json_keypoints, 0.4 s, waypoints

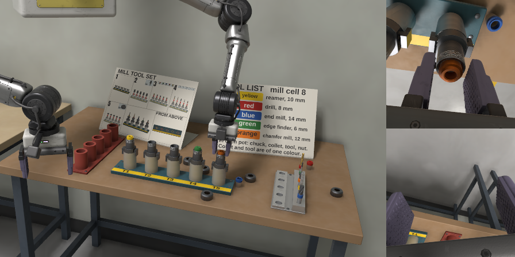R 481 -180 240, 1 0 -100, -25 -97 0, 94. L 393 411 143, 1 0 -100, 70 71 1, 35. Base. Camera 1420 -342 736, -79 49 -38, 50 86 6
{"right": {"points": [480.4, -180.5, 360.0, 495.6, -125.0, 240.3, 466.7, -235.3, 239.8]}, "left": {"points": [392.0, 410.7, 262.9, 411.9, 430.3, 143.1, 373.4, 391.6, 142.8]}, "base": [0.0, 0.0, 0.000]}

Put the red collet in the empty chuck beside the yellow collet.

{"left": {"points": [393.0, 411.8, 328.8, 412.4, 430.9, 208.8, 373.9, 392.2, 208.8]}, "base": [-0.1, -0.1, 0.000]}
